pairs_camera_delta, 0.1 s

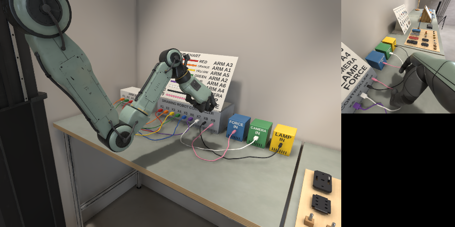R 131 -33 943, 8 59 80, 82 41 -39, 37, tips 19 18 138, 20 95 139, 8 53 90, -14 49 79. Base. Camera 493, 4 -93 -36

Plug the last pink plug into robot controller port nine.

position x=-3 y=-3 z=-5 rotation rx=-0.2 ry=-0.2 rz=+0.3 grip=+7 thumb thumb_x=+1 thumb_y=-6 thumb_z=+9 index index_x=+0 index_y=+2 index_z=+8 middle middle_x=+0 middle_y=+0 middle_z=+0 ring ring_x=+0 ring_y=+0 ring_z=-1 | base forward=+0 left=+0 turn_left=+0.0
